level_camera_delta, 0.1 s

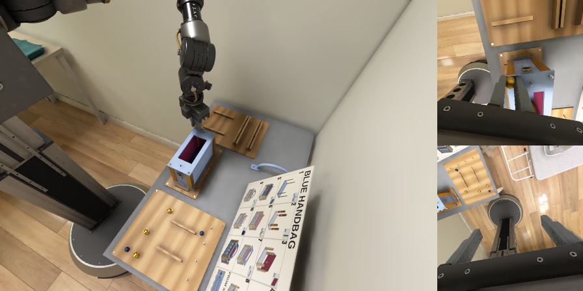R -399 219 3, 0 100 0, -53 0 -85, 110. L -74 586 505, 0 100 0, 69 0 -72, 17. Camera 735, 2 82 57, 100 -2 0

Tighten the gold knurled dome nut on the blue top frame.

R500500500 L500499500500514500515
